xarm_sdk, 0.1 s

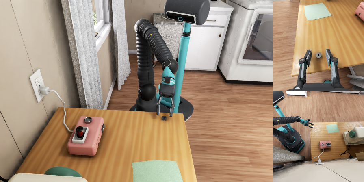R 309 361 792, 64 49 -59, 61 -79 0, 44. Camera 846 778 1351, -55 -62 -55, -75 66 1
arm.set_servo_cartesian([309.0, 360.9, 792.3, -179.9, -53.9, 37.3])
arm.set_gripper_position(389)

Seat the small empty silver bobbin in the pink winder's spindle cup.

arm.set_servo_cartesian([311.1, 363.0, 785.2, -179.9, -53.9, 37.4])
arm.set_gripper_position(300)
